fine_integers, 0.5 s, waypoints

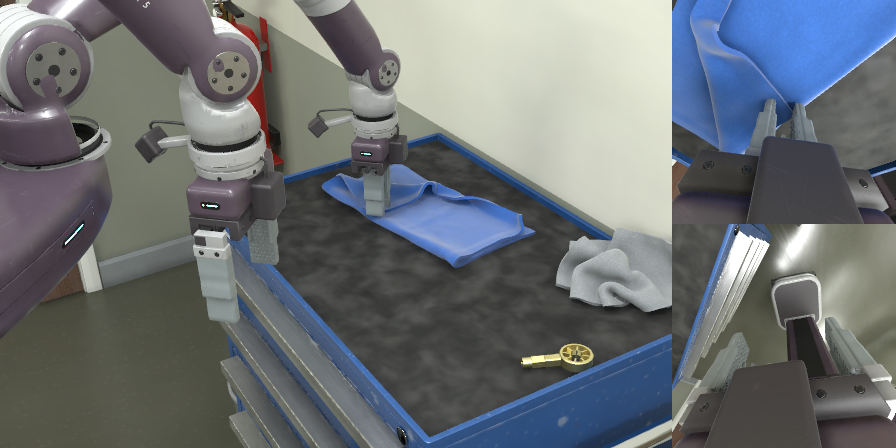R 344 64 225, 0 0 -100, 0 -100 0, 94. L 329 592 26, 0 0 -100, -2 -100 0, 21. Camera 685 -619 708, -29 82 -49, 95 30 -6
34435,6397,22509,31399,-2,-26,9400,32866,59213,2647,31377,-315,-40,2091

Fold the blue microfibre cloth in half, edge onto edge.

34428,6405,22508,31406,-1,-13,9400,32897,59202,2230,31377,-318,-34,2093
